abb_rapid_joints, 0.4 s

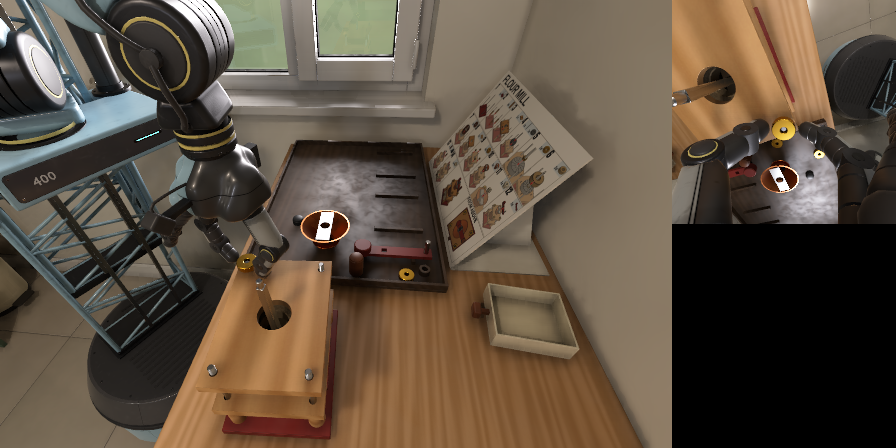R joints 34 30 46 120 -32 43 -155, 609 34 1021, 0 0 -100, -99 -13 0, 36, tips 0 -30 176, 30 120 160, 0 29 178, -30 115 165. Torso joints 555. Camera 912 -141 1364, -46 60 -66, 81 59 -3
MoveAbsJ [33.7,30.2,45.7,119.6,-32.3,42.7,-154.6], vmax, fine, tool0;
g_MoveTo 35.9;
Set_thumb [0.0,-30.4,175.5];
Set_index [30.3,120.3,160.0];
Set_middle [0.0,28.8,178.2];
Set_ring [-30.3,115.0,165.3];
Set_torso [555.0];

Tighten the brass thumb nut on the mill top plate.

MoveAbsJ [35.2,31.0,47.6,119.6,-33.9,43.3,-161.2], vmax, fine, tool0;
g_MoveTo 36.4;
Set_thumb [0.0,-30.8,175.6];
Set_index [30.3,123.8,157.8];
Set_middle [0.0,28.9,178.2];
Set_ring [-30.3,122.9,158.0];
